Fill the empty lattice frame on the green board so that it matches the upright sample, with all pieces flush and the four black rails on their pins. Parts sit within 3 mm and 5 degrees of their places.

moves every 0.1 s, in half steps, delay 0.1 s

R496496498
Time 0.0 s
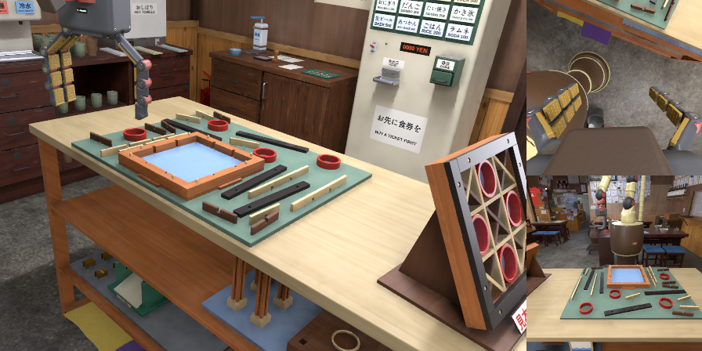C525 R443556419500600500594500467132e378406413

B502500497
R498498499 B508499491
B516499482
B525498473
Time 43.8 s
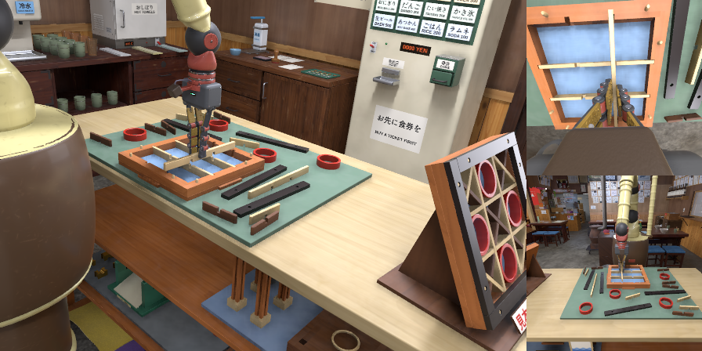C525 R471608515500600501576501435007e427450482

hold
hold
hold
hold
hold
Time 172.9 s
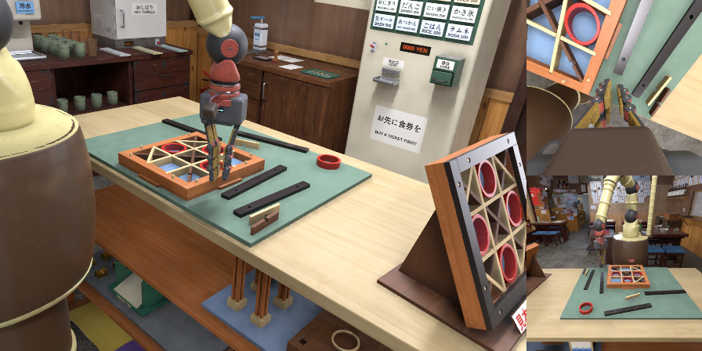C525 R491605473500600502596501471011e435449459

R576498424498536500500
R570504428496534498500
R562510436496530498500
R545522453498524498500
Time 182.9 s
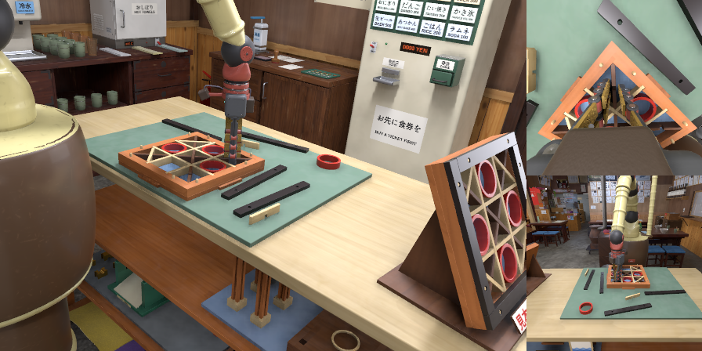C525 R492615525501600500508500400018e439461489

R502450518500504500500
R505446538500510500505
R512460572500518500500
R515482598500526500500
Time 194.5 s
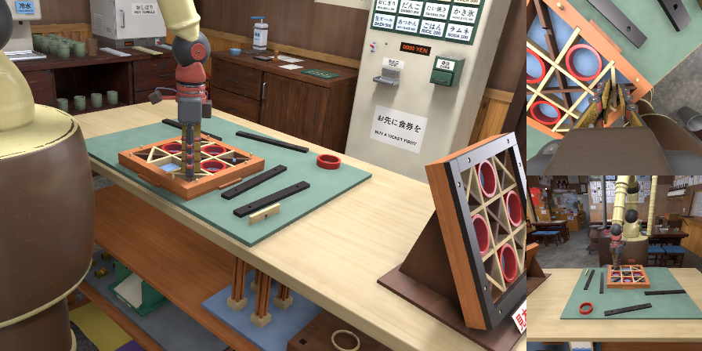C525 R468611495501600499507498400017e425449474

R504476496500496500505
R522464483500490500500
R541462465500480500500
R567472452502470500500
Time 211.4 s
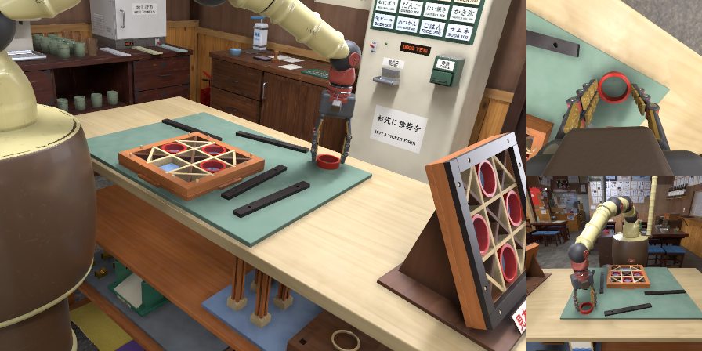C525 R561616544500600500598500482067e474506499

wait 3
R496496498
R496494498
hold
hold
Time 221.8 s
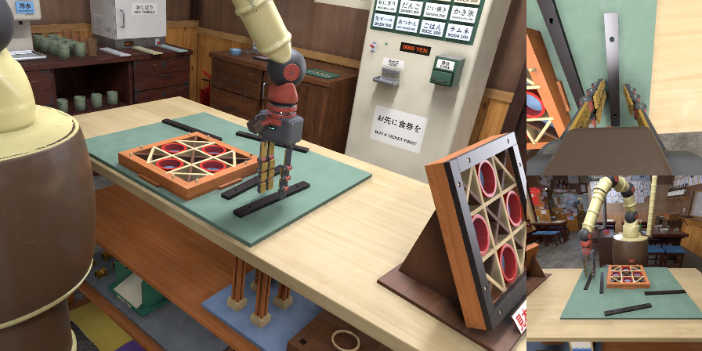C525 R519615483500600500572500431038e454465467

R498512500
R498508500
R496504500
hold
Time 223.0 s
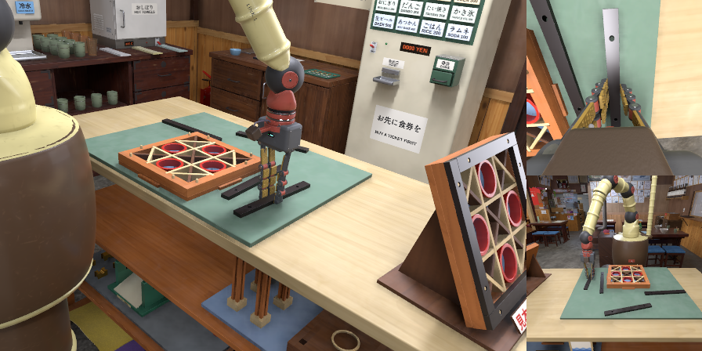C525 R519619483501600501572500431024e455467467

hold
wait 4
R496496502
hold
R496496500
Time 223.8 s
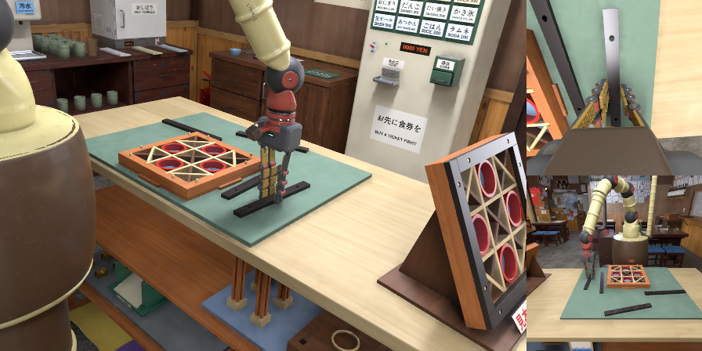C525 R519619483501600501572500431023e455467468

hold
hold
R498484500
R496470500
R492450502
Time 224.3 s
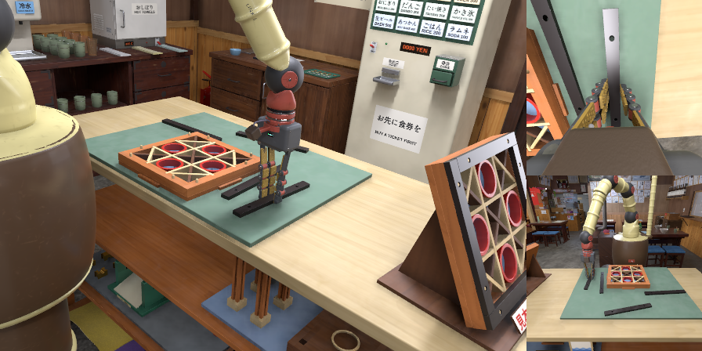C525 R519617483501600501572500431023e454465467

R482438508
R457442521500498500500
R429458534500496502500
R411478542500496502500
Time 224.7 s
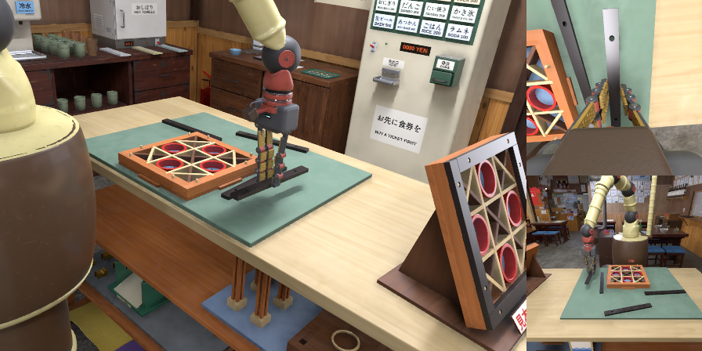C525 R513607486501600501573499432023e445456468

R409488546500496502500
R413496542500496502500
R425498536502496500500
R437498528
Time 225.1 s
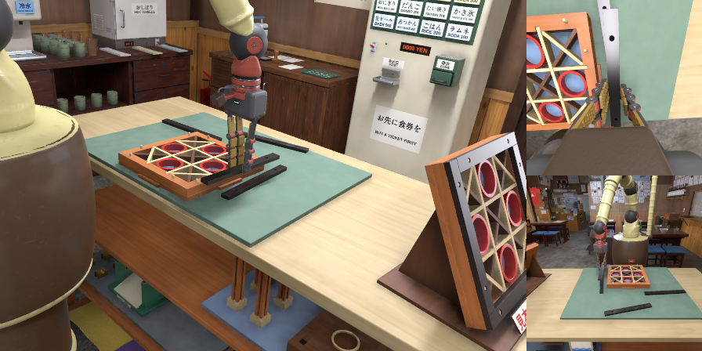C525 R495605495501600500575499434023e435451472

R449500523502498502500
R470506513500498502500
R486510506
hold
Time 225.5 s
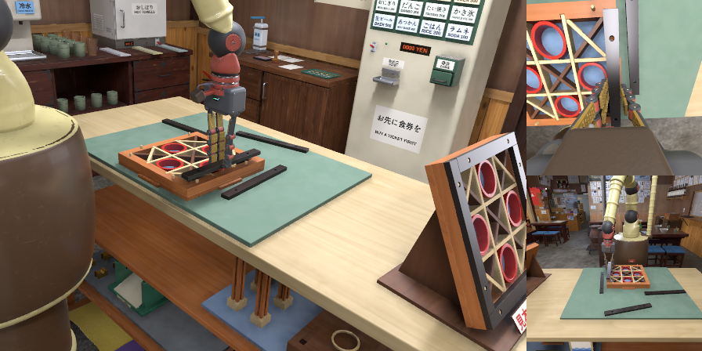C525 R486606499501600500576500435023e433451474

hold
R498498498
hold
hold
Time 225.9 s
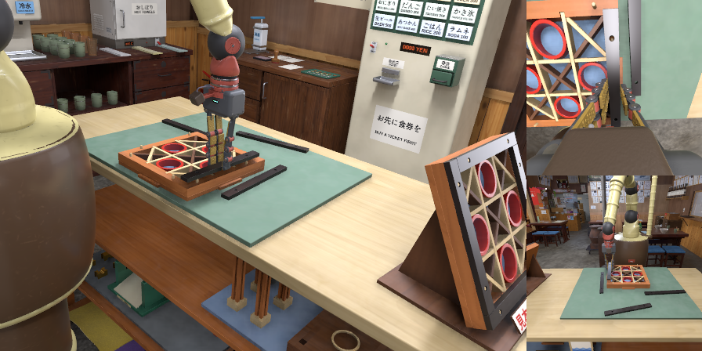C525 R486607499501600501576500435023e433451474

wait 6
R498500498
R498502498
R498504498
R498502500
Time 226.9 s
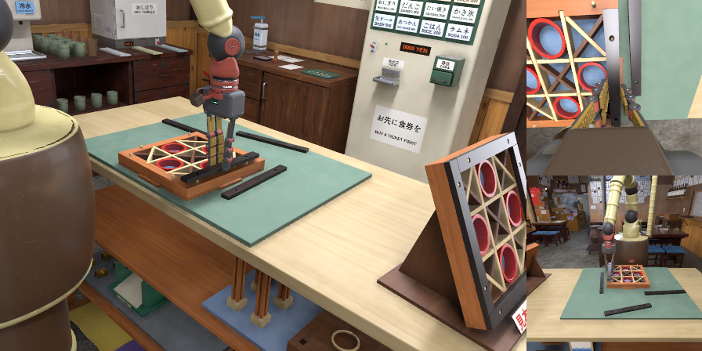C525 R486608498501600501576500435023e433451474

R498504500
R498504500
R498506498
R498506498
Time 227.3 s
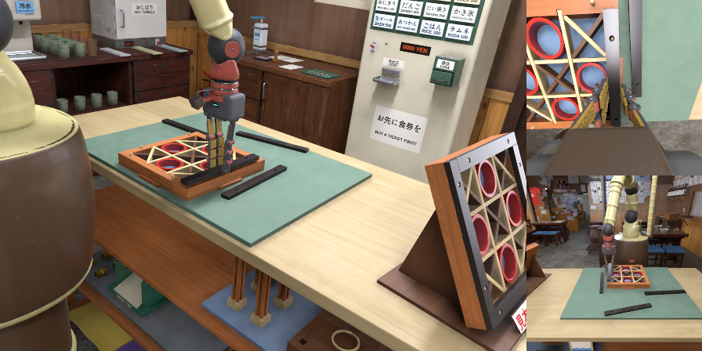C525 R486609499500600501576500435023e434452474

R498504500
R498502500
hold
hold
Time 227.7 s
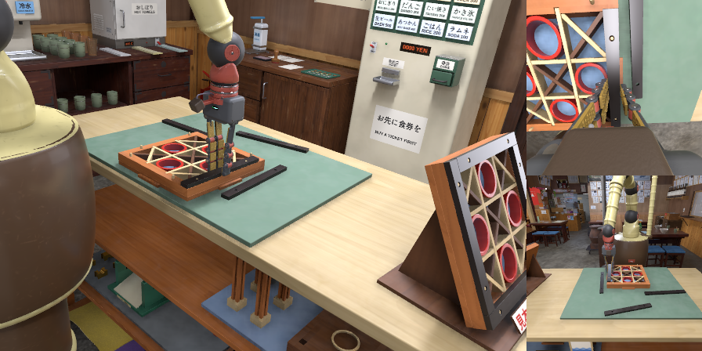C525 R486611499501600501576500435023e435453475

hold
hold
R498498500500500500515
R498498500500500500510
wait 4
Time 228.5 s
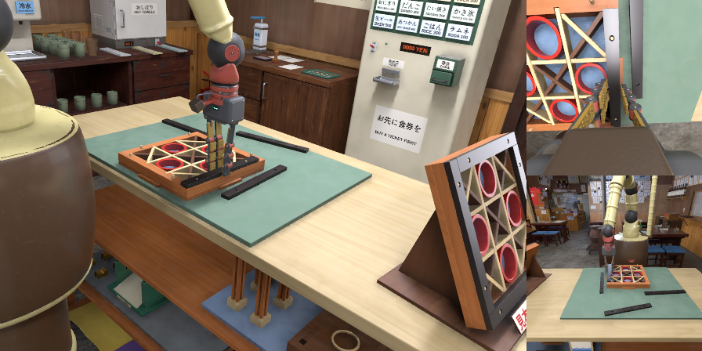C525 R486611499500600501576500435031e435453475

hold
hold
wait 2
R498486498
R500474498
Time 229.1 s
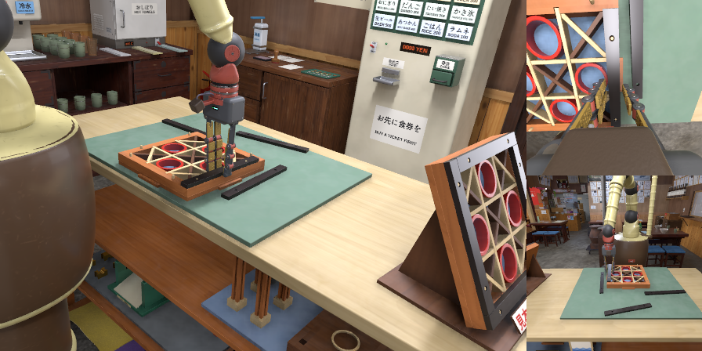C525 R486610499500600501576500435033e435453475

R508458496
R518452492500496500503
R538464485500492500500
R555484479500490500500
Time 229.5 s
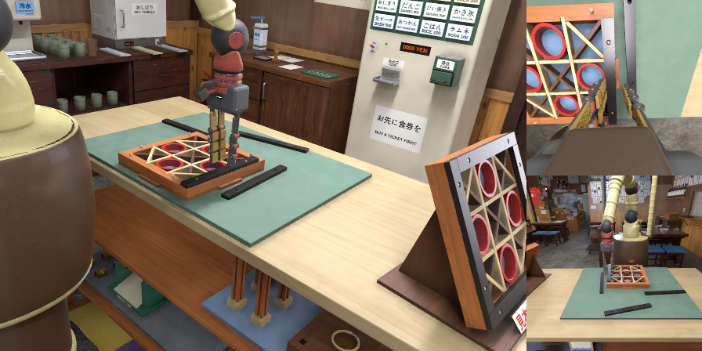C525 R491602497501600501578500437034e433449472

R555506479500492500497
R542516485500494500500
R520518491
R506512496
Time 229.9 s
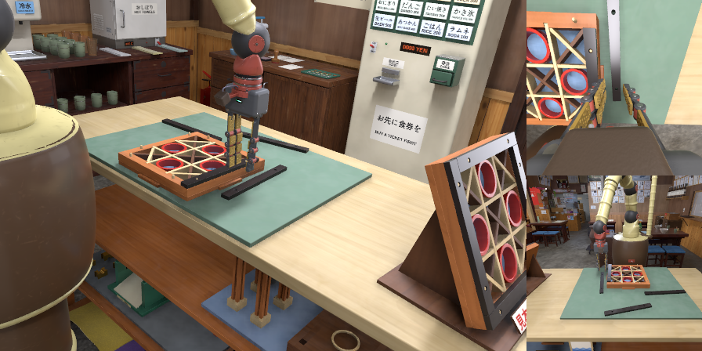C525 R500606494500600501581501441036e439453471

R496506500500500498505
R496502500
hold
hold
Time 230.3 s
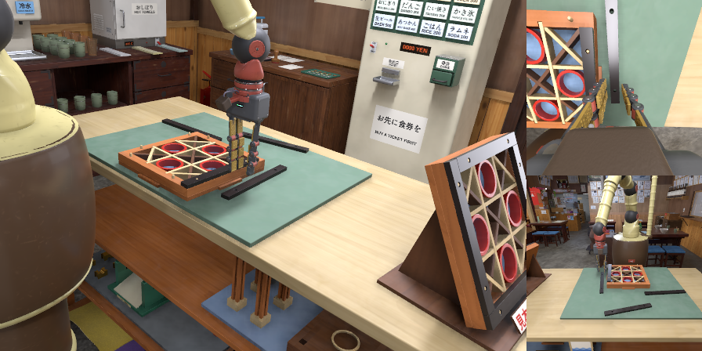C525 R500607494501600501581500441031e440454471

hold
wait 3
R500498504
R504502508
R508510512
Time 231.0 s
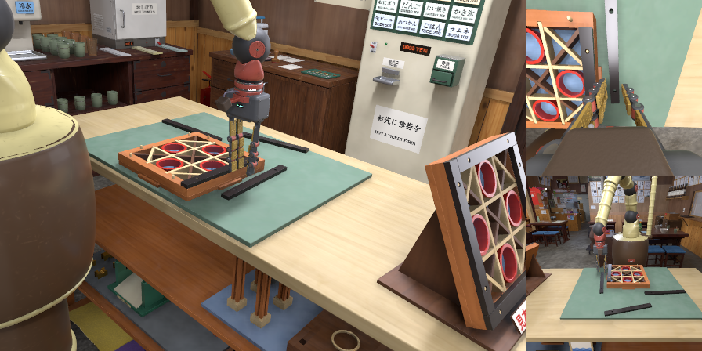C525 R501607495501600501580500441031e441455472

R508518514
R506526512
R502530508
R500528502
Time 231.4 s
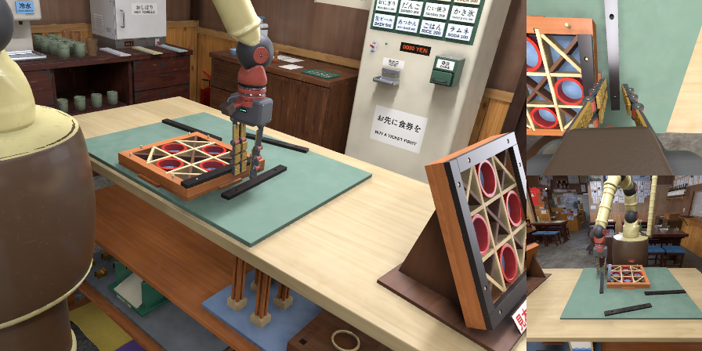C525 R502613497500600501581500441031e444459474

R498522500
R496518498
R496514500
R498508500
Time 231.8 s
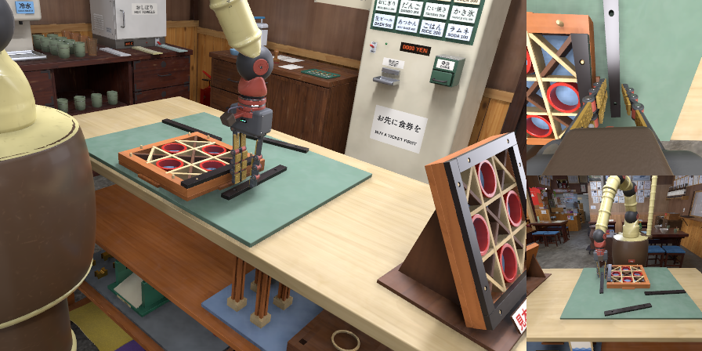C525 R502617497500600501581500441031e447462475

R498504500
hold
hold
R498498500500500500484
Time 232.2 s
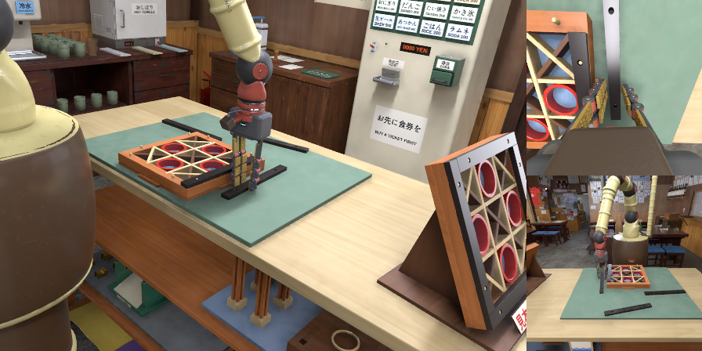C525 R502618497501600501581500441031e447462475

hold
hold
hold
hold
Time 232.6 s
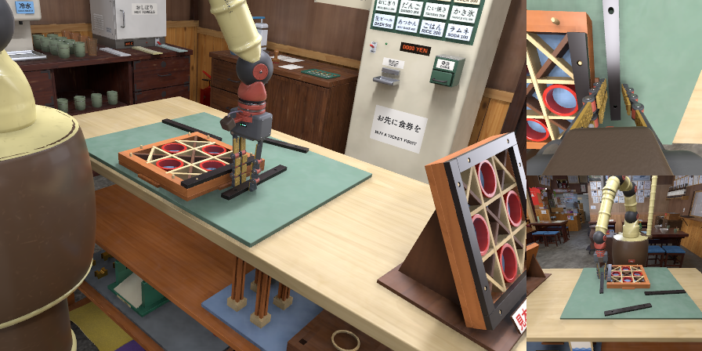C525 R502619497500600501581500441025e447463475

hold
hold
hold
hold
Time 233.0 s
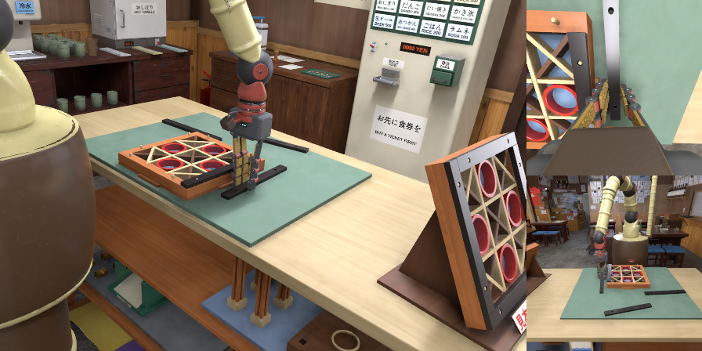C525 R502619497500600501581500441023e447463475

hold
R496482500
R498466500
R498442500
R492428502
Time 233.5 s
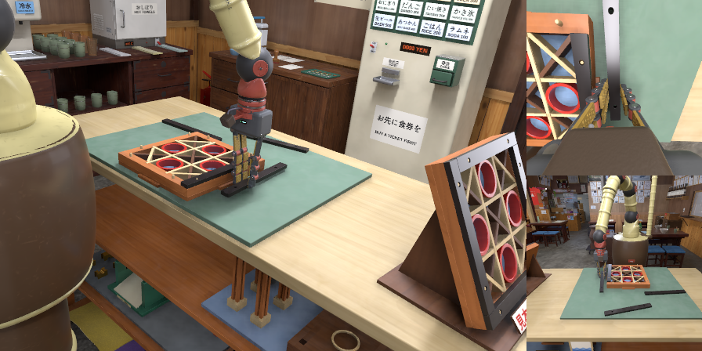C525 R502615497501600501581500441023e444459474

R472426515
R449438531498502500500
R425464546
R413486554500502502500
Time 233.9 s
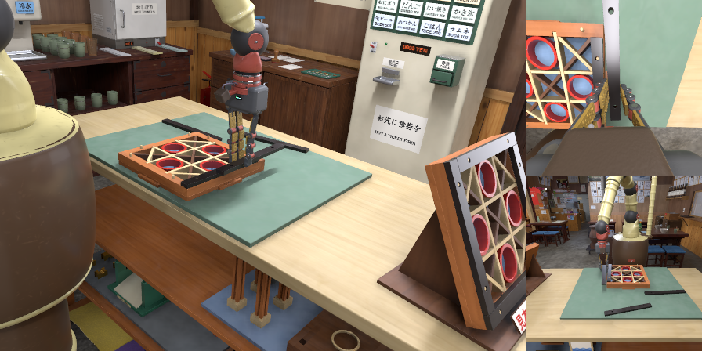C525 R495601501502600500580499440023e433450475

R406498557502504502500
R408498558
R406498555502502502500
R406498555502502502500
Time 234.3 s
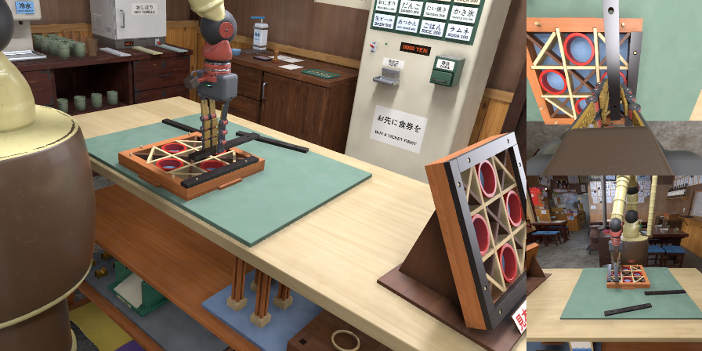C525 R477601513502600500579499439023e423446480

R406498555502502502500
R406498557502504502500
R406498555
R408496556502502502500
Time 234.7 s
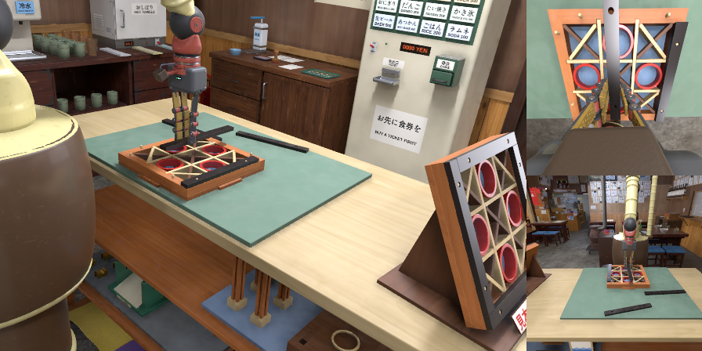C525 R457601525501600500577499437023e414444485

R415498550502502502500
R427502546
R445514535502502502500
R463524523
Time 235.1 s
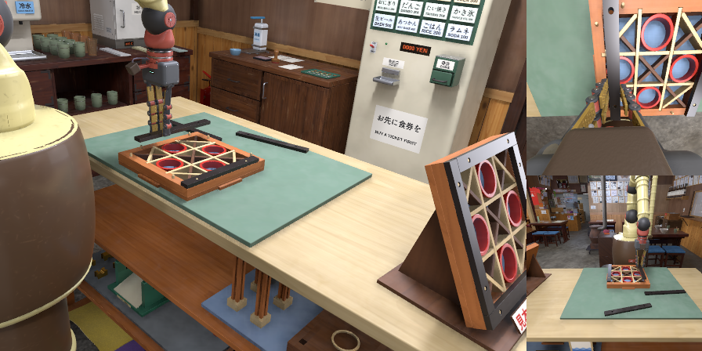C525 R439602536502600500577499436023e407444490

R480526509
R494520502
R500508498
hold
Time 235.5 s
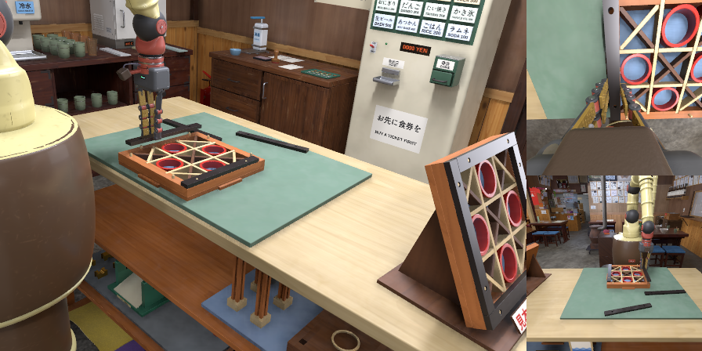C525 R437607538501600501576500436023e408447493

hold
hold
hold
hold
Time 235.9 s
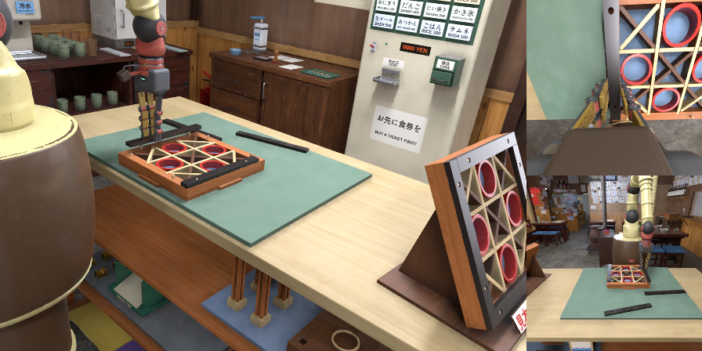C525 R436607538501600501576500435023e408447493

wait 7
R502498496
R504498496
hold
hold
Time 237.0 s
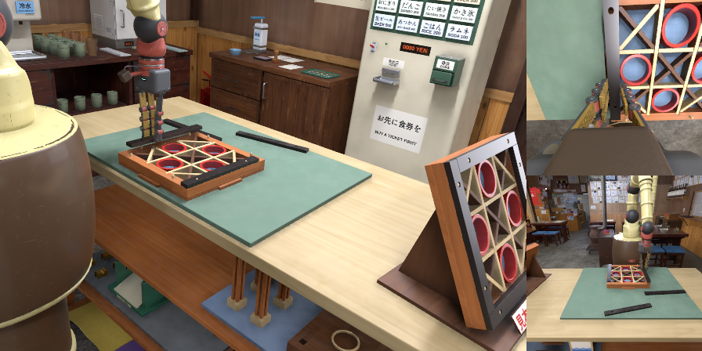C525 R437607537501600501576500435023e408447493

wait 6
R498498496
R498502496
R498504496
R500504498
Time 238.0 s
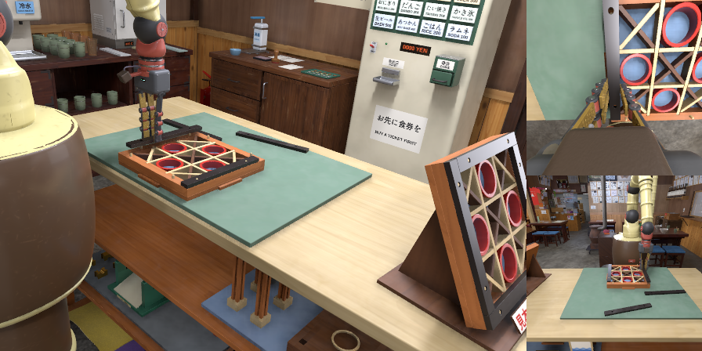C525 R437608537501600501576500435023e408448494

R500504498
R500504498
R500506498
R500506498
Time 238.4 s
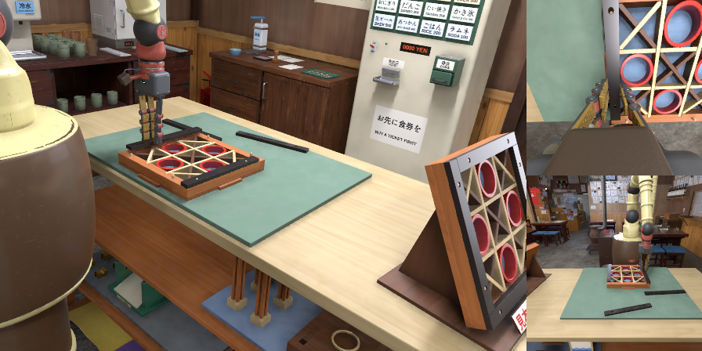C525 R437610537501600501576500435023e409449495

R500504496
R500500496
hold
R498498498
hold
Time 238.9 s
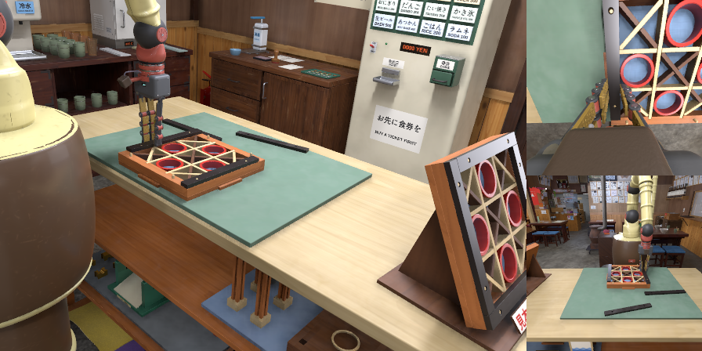C525 R437611537501600501576500435023e409449495

hold
R500498498500500502515
R500498498500500502510
hold
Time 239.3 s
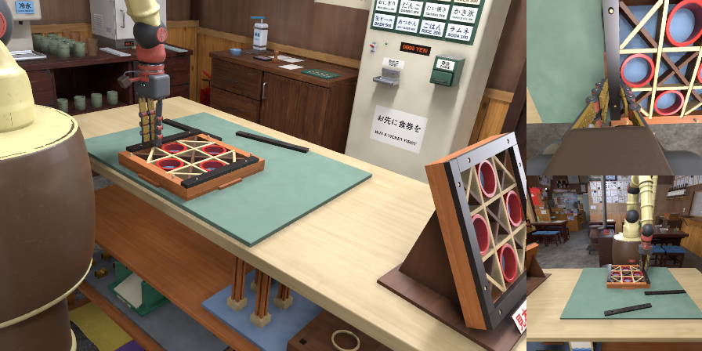C525 R437611537500600501576500435023e409449495

hold
hold
R500496496
hold
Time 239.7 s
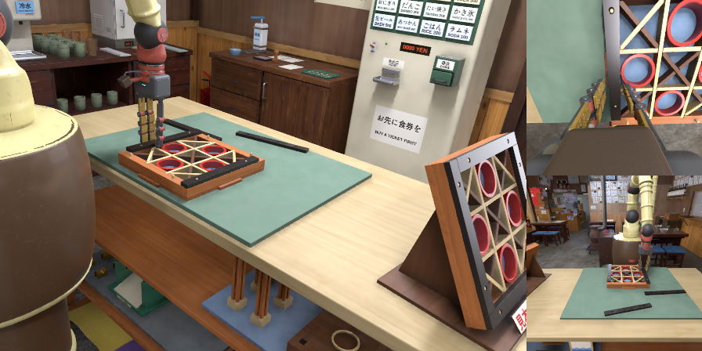C525 R437611537500600501576500435034e409449495

hold
hold
hold
R500486498
R504476500500502500505
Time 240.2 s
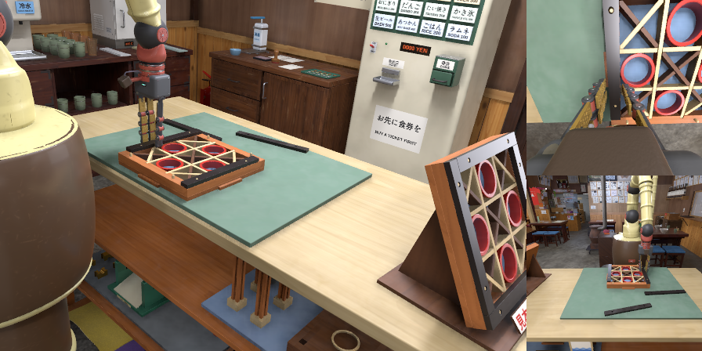C525 R437610537500600501576501435033e409449495

R520468509500510500500
R540472517500518500500
R561482530500528500500
R575492536500534500500
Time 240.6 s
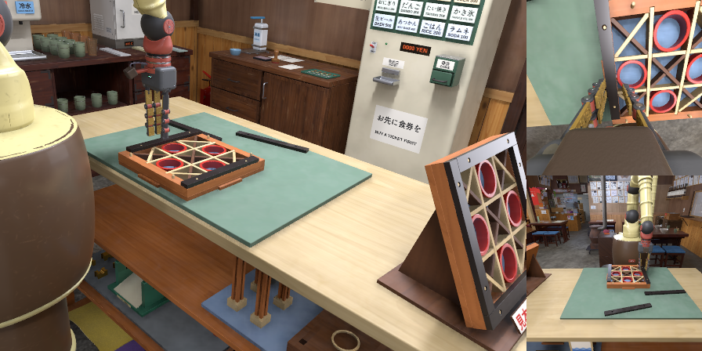C525 R444605541500600501568501426039e411448494

R581498540500536500500
R581496540500538498500
R579496538500538498500
R579496538502538498500
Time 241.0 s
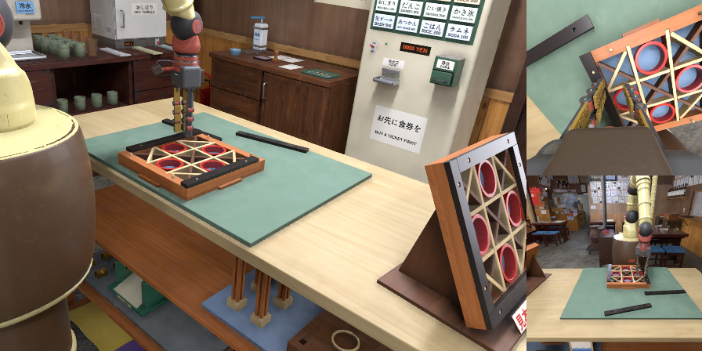C525 R461605550500600500546500411038e420453500

R579498538502538498500
R579496538500538498500
R579496538500536498500
R581498540502536498500
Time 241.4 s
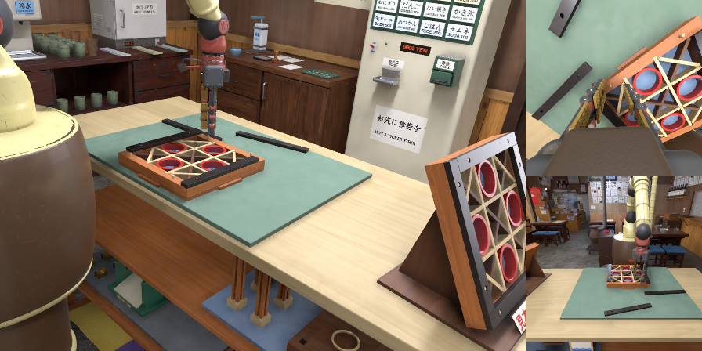C525 R477605559500600500520500402038e429460505

R581498540502538498500
R579496538500538498500
R579496540500538498500
R579498540502538498500
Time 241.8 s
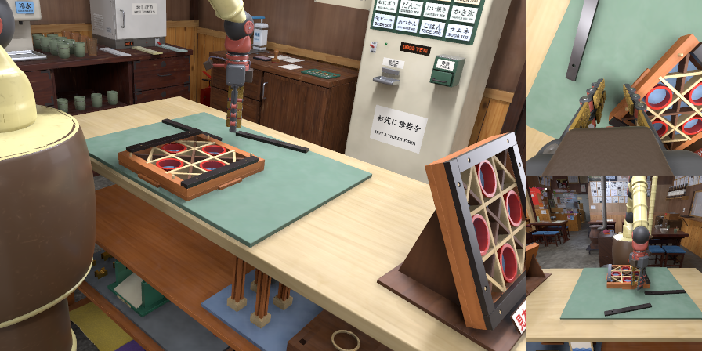C525 R494605568501600499492499400038e437468510

R581498538502538498500
R579498538502536498500
R573504536500534498500
R565514532500530498500
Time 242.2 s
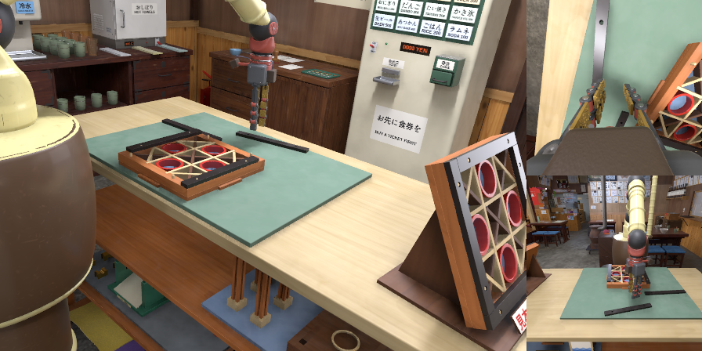C525 R510606576500600499466500406038e446480515

R549526523502524498500
R532534515502516498500
R514530506502508498500
R504520502
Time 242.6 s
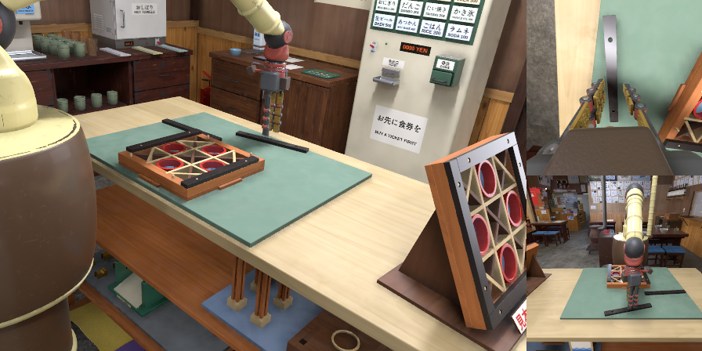C525 R518613581500600499454500411038e451490518

R500508500
R498504498
hold
hold
